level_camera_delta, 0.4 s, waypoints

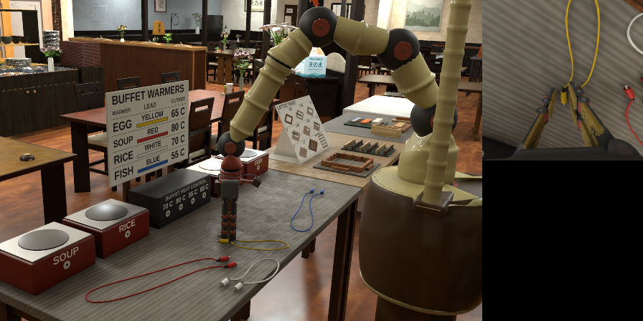R -13 651 1426, 0 100 -1, -1 -1 -100, 27. Base. Camera 674, 1 28 96, 100 -4 0

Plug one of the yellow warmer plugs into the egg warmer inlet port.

R501502501501501500482 B501499500
